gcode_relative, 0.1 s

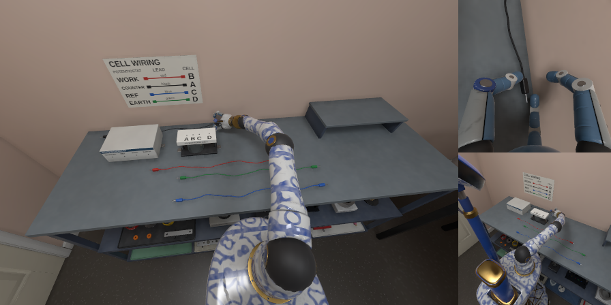R 852 131 36, 67 56 -48, 74 -53 42, 46, tips 0 -31 147, 27 16 146, -27 16 146. Base. Camera 17 143 726, 64 -7 -77, -11 -99 0

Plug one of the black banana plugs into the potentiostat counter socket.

G91 G1 X0.5 Y0.5 Z-1.6
